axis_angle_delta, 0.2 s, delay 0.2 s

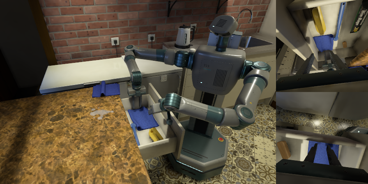R 353 -473 59, 0 -1 -100, -71 71 0, 41. L 513 -252 208, -47 -47 -74, 71 -71 0, 70. Camera 1246 28 859, -73 -40 -55, -47 88 -1

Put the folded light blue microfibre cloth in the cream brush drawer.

right position: 0.0 0.0 -1.2; rotation: -0.68 0.73 0.00 7.7
left position: 0.0 0.0 0.0
